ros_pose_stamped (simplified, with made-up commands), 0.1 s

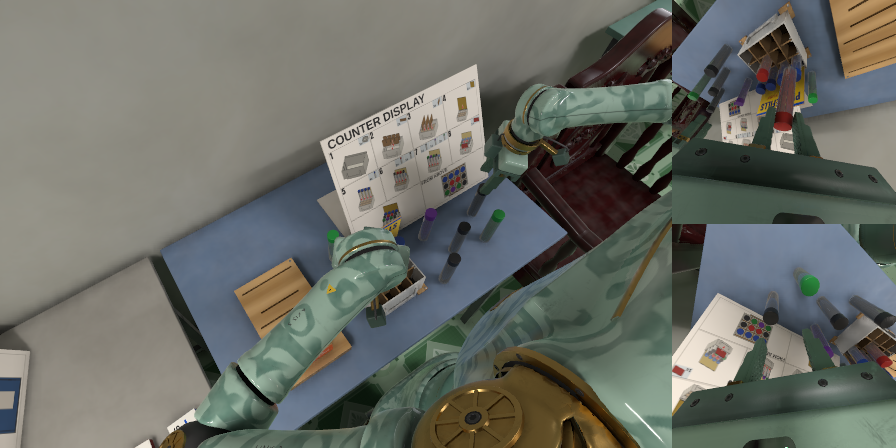R 375 -241 169, 13 12 -98, -70 71 0, 50. L 343 101 245, 37 -34 -86, 68 73 1, 24. Base. Camera 103 323 893, 43 -27 -86, -56 -83 -2
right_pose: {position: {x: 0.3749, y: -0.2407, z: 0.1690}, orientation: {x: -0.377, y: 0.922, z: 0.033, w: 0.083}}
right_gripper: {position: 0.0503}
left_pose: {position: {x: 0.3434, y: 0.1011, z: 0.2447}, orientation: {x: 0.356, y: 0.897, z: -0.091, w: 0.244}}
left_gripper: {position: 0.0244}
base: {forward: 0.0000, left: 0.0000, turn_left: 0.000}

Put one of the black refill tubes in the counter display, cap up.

right_pose: {position: {x: 0.3788, y: -0.2631, z: 0.1511}, orientation: {x: -0.382, y: 0.920, z: 0.034, w: 0.083}}
left_pose: {position: {x: 0.3334, y: 0.0746, z: 0.2182}, orientation: {x: 0.368, y: 0.893, z: -0.094, w: 0.242}}
left_gripper: {position: 0.0000}
base: {forward: 0.0001, left: -0.0001, turn_left: 0.000}
